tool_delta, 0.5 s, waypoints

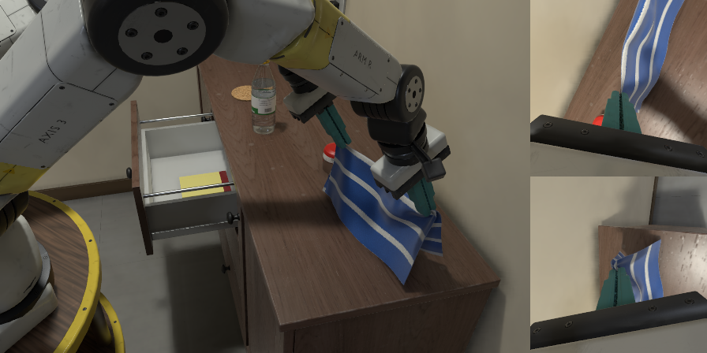R 268 505 598, 42 89 18, -76 45 -46, 2. L 155 503 801, 51 86 0, -77 46 -45, 2. Camera 884, 0 60 80, 100 0 0

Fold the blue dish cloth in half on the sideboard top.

R501544484505502517498 L491514497502502518503
